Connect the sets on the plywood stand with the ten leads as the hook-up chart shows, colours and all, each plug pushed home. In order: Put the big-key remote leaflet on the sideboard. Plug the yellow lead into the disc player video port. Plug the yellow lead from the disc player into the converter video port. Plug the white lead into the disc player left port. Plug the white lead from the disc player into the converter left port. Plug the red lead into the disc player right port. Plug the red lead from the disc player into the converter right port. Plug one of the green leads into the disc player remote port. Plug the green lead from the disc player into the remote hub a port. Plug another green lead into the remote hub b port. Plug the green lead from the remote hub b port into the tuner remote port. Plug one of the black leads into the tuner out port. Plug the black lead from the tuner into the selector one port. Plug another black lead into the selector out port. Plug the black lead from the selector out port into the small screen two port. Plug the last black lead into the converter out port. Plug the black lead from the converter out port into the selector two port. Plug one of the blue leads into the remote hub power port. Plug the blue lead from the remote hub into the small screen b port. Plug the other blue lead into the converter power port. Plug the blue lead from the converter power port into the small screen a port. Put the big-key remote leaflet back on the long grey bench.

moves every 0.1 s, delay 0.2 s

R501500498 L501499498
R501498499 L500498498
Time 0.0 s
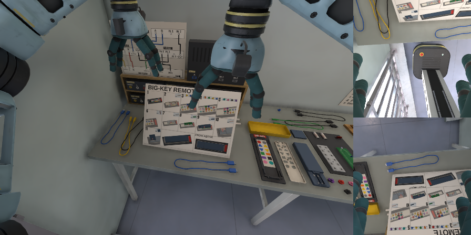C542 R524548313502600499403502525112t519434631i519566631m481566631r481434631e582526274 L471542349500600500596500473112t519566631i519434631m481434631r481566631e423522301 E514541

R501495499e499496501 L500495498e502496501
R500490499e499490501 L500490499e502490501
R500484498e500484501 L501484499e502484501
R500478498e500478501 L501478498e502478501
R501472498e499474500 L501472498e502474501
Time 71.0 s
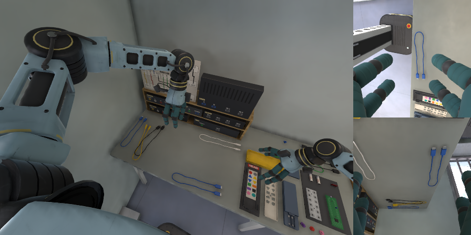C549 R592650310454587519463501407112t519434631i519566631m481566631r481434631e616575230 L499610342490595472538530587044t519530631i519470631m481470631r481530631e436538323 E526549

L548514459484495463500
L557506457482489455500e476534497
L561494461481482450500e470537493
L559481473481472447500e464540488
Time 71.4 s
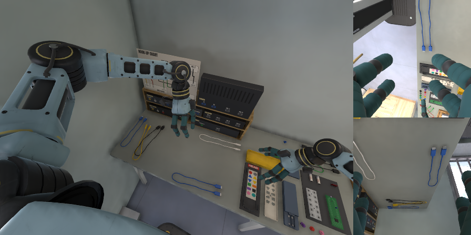C549 R592650310454587519463501407112t519434631i519566631m481566631r481434631e616575230 L515615330525587457546528584044t519530631i519470631m481470631r481530631e430547323 E526549

L551471492483462448500e460541483
L534468516485452453500e456539477
L512473539488443462500e453535471
L485486557490437474500e453529466
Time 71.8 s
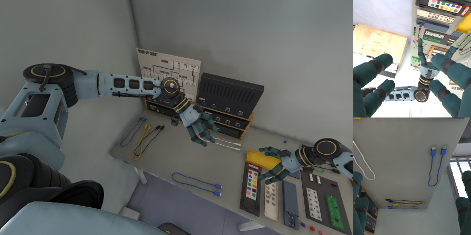C549 R592650310454587519463501407112t519434631i519566631m481566631r481434631e616575230 L533606325579549463529523593045t519530631i519470631m481470631r481530631e419558319 E526549

L459504566491434487500e454521463
L435522564491434500500e456512462
L415539553491437513500e460504463
L403550535490444523500e465497466
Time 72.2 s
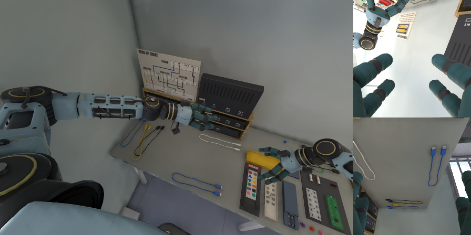C549 R592651310454587519463501407112t519434631i519566631m481566631r481434631e616575230 L528603343595527514478531593045t519530631i519469631m481470631r481530631e408565311 E526549

L398553516488452530500e471490470
L399550498487460533500e477486474
L406543486487468534500e482484479
L418535478488475532500
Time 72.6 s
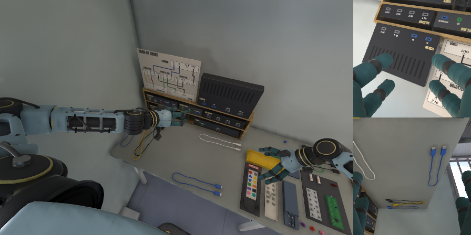C549 R592650310454587519463501407112t519434631i519566631m481566631r481434631e616575230 L497618355563550559424528559045t519530631i519469631m481470631r481530631e396564300 E526549

L434525477490482527500
L452516480492488521500
L471509486495493513500
L485504492497496507500
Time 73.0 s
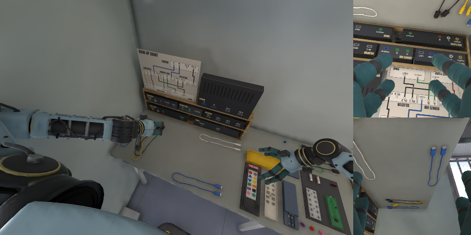C549 R592650311454587519463501407112t519434631i519566631m481566631r481434631e616575230 L469630349524574563405503532045t519530631i519469631m481470631r481530631e390558293 E526549

hold
hold
hold
hold
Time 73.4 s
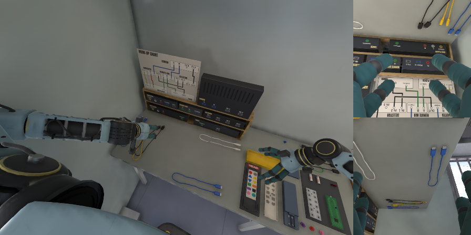C549 R592650310454587519463501407112t519434631i519566631m481566631r481434631e616575230 L466631347518576562404499529045t519530631i519469631m481470631r481530631e390558293 E526549

hold
hold
L501500499
hold
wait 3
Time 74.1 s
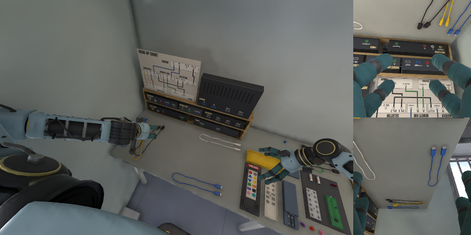C549 R592650310454587519463501407112t519434631i519566631m481566631r481434631e616575230 L466631347518577562404498529045t519530631i519469631m481470631r481530631e390558293 E526549

Lt500505501i500496501m500495501r500505501
Lt500516503i500485503m500484503r500516503
Lt500525502i500473502m500473502r500527502
Lt500529499i500470499m500470499r500530499
Lt500521497i500477497m500478497r500523497
hold
